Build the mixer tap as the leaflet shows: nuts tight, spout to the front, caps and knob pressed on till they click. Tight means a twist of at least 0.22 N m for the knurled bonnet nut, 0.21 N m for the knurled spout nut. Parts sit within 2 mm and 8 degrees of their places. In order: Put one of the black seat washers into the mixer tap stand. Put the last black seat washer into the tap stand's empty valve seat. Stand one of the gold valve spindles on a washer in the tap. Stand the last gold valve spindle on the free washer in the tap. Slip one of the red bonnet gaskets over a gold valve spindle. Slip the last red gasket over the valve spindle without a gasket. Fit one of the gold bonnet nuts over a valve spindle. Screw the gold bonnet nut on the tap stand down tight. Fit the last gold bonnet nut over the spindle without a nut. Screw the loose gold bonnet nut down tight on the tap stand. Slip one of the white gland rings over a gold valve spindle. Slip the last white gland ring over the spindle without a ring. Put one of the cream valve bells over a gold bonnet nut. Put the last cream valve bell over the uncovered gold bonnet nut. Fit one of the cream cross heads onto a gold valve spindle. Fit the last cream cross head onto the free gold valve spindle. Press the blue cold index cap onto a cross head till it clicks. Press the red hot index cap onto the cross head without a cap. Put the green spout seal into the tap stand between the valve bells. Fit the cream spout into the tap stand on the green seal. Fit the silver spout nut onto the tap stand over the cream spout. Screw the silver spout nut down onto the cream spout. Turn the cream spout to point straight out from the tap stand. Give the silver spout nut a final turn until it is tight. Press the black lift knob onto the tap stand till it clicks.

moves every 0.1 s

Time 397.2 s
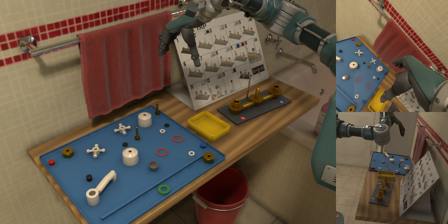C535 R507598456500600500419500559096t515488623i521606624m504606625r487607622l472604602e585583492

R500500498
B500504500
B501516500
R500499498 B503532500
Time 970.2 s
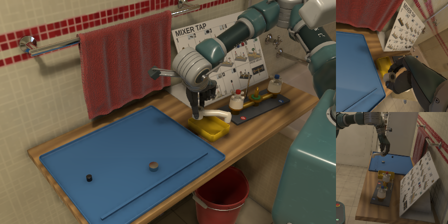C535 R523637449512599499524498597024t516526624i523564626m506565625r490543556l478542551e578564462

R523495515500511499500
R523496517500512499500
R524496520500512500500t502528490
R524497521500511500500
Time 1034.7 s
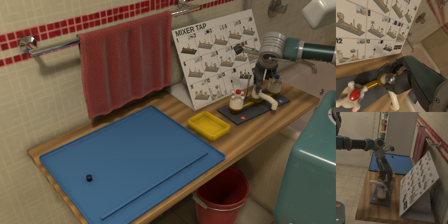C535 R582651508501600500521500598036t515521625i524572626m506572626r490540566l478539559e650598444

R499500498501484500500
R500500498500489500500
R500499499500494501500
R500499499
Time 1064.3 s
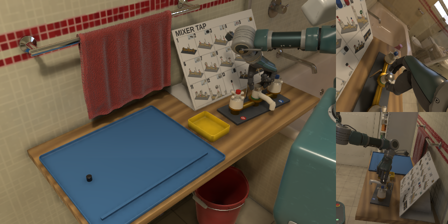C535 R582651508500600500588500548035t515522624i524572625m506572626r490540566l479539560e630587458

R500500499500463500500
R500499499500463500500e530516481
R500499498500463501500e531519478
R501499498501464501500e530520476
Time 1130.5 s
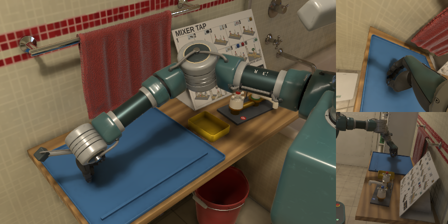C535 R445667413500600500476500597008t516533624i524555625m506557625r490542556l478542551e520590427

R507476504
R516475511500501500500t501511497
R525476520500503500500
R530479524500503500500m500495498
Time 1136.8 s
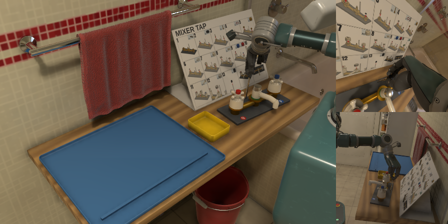C535 R576643518500600500519500598007t515534624i524555626m506557625r490543556l478542551e643594450

hold
hold
hold
hold
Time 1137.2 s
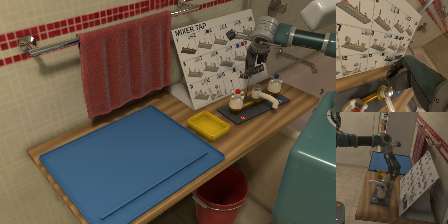C535 R576643518500600500519500598007t514533624i524554625m506557625r490543556l478542551e643594450

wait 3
R500500499t502514496i498493497m500494497
Rt503517495i498492497m500492497
R500501499t503517494m500492496
R501501499i498491496
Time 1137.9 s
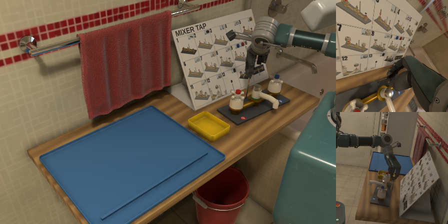C535 R576643518500600500519500598007t515534624i524555625m506557625r490543556l478542551e643594450

R501501499
R501502499
hold
R500501499
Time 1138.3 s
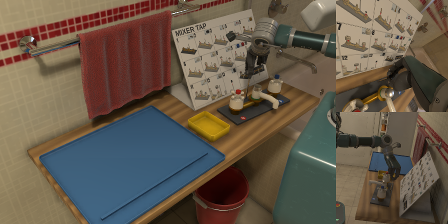C535 R576644518500600500519500598007t515534624i524554625m507557625r490543556l478542551e643594450

hold
hold
hold
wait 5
R501500499t502520493i498491497m499491496
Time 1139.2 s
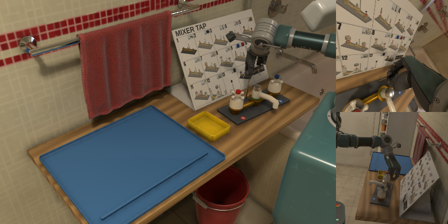C535 R576644518500600500519500598007t515534624i524554625m507557625r490543556l478542551e643594450

R501501499t503524491i497489496m499489495
Rt503525490i497488495m499489494
R500502499
R500502499m499489494
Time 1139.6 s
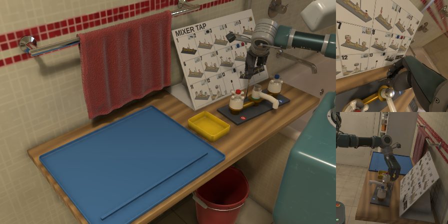C535 R576644518500600500519500598006t515534624i524554625m506556625r490543556l478542551e643594450

R500502499
R501502499
R501502499
R501503499
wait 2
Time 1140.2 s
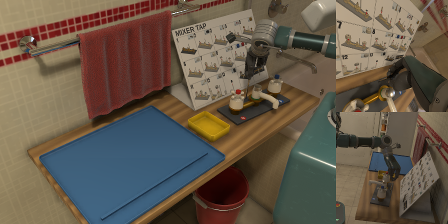C535 R576645518500600500519500598005t515534624i524553625m505556624r490543556l478542551e643594450

hold
hold
hold
hold
hold
R501504499
hold
hold
hold
R501504499
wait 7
R501503499t502522491i497490496m500492496
R501502499t501518494i497492497m500494498
R501501500t501515495i498493497m501495498
R501500500t500513496i498494498m501496499
Rt501512496i499495498
R501499499t500511497m500497499
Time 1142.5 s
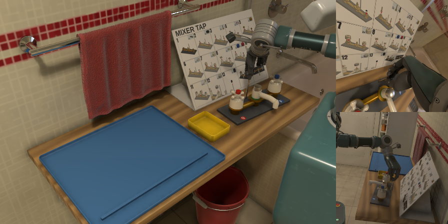C535 R576644518500600500519500598008t515533624i524554625m507557625r490543556l478542551e643594450

Rt500510497i499496499
R501498499m500498499
Rt500510497
R501497499
Rt500509498
Rr500500501
Ri499496499l500500501
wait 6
Rt500507498i499497499m500498499
Rt500503500i500499500m500499500
Rt500499500i500501500m500501500
Rt500499500i500501500
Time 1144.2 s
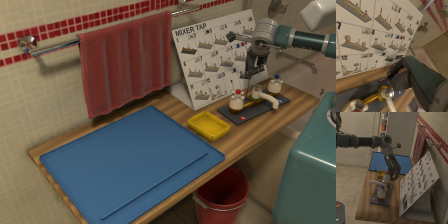C535 R576644518500600500519500598010t515531625i524555626m507557626r490543557l478542552e643594450

Rt500498500i500502500m500502500
Ri500502500m500503500
Rt500496499i499506499m500506500r500500501l500500501
Rt500493499i499511499m500508500r500500503l501498503
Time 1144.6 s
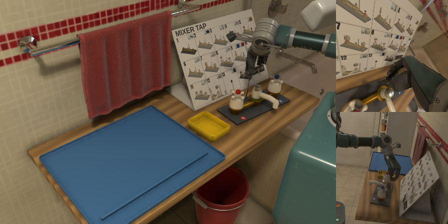C535 R576644518500600500519500598016t515529625i524558626m507561625r490543557l478542552e643594450

Rt500495499r500499504l500499502
Rt500499500i500506500l501498505
Rt500501500i501502500m500502500r500497504l500500503
R500496498t500501500i501502500m499502500r500498504l500500503
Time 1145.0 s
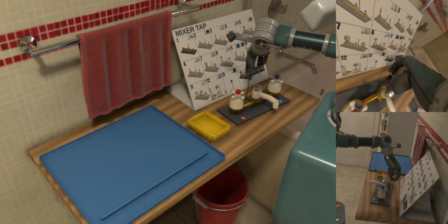C535 R576644518500600500519500598027t515525624i523568625m507567625r490541561l478540557e643594450

R500491498t500499500m499502500l500500502
R500484498t500495500i500505500m500506500r500500502
R501479497t500498500i500502500m500502500r500501502l501499502
R503475490t500493500i500506500m500506500
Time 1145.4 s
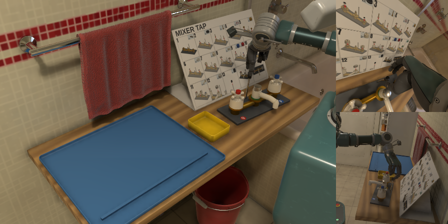C535 R576639518500600500519500598034t515522624i524572625m506572625r490540565l478540559e643594450

R505473480t500498500i500502500m500501500
R507472472t500493500i500507500m500507500e509510491
R508473467t500499500i500501500m500501500e510512490
R508475467t500494500i500506500m500506500e509512491
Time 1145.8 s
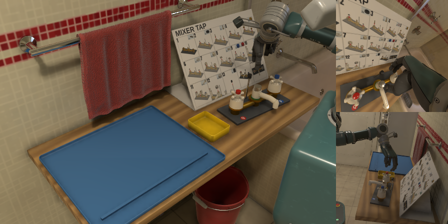C535 R579628508500600501519500598045t515517624i524577625m506577626r490540566l479539560e647598447

R508478467t500499500i500501500m500501500
R508482472t500493500i500506500m500507500
R506484477t500499500i500501500m500501500
R504489484t500494500i500506500m500506500
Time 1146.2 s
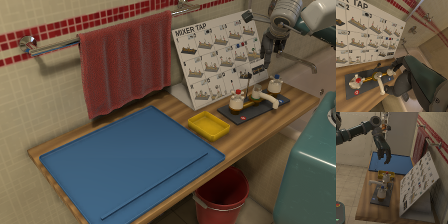C535 R582620497500600501519499598054t515513624i524581626m506581626r490540566l479539560e650601444

R502492489t500490500i500510500m500510500
R501496494t500484500i500515500m500515500
Rt500482500i500517500m500517500
R500499499t500484499i500515499m500516500
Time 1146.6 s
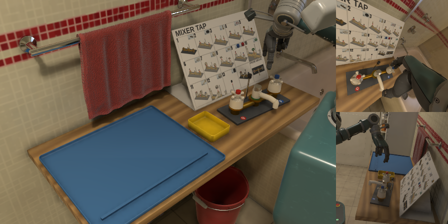C535 R582618495500600500519500598084t515497625i524597626m506596626r490540566l479539560e650601444

hold
hold
hold
hold
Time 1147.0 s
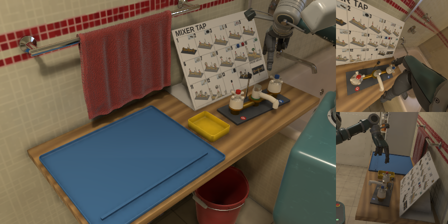C535 R582618495500600500519500598096t515488623i524604625m506606626r490540566l479539560e650601444

hold
hold
hold
hold
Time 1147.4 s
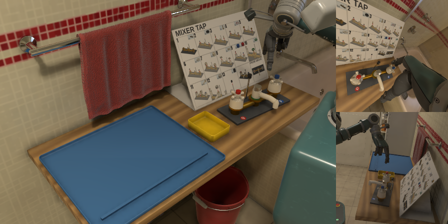C535 R582618495500600500519500598096t515488623i524604625m506606626r490540566l479539560e650601444

hold
hold
hold
hold
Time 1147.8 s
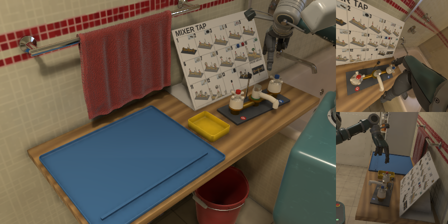C535 R582618495500600500519500598096t515488623i524604625m506606626r490540566l479539560e650601444

done
